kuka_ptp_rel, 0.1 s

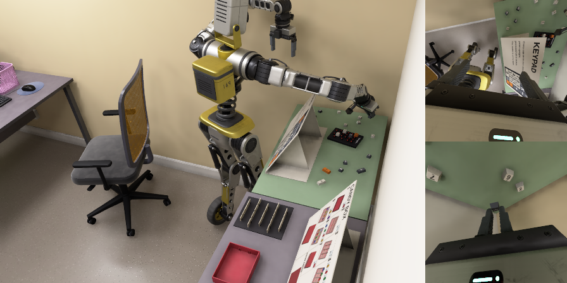R joints 66 68 -95 80 -119 34 42, 527 -471 62, 52 -11 -85, 19 98 0, 15. L joints 125 -9 -82 86 125 -93 99, 260 -131 422, 0 0 -100, 0 -100 0, 110. Torso joints 478. Base. Camera -1010 -1199 1197, 47 64 -61, 74 -66 -12

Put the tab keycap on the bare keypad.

R: PTP_REL {A1 -1.41, A2 1.51, A3 1.02, A4 4.43, A5 -5.71, A6 5.14, A7 11.62}
R: GRIP(12.0)
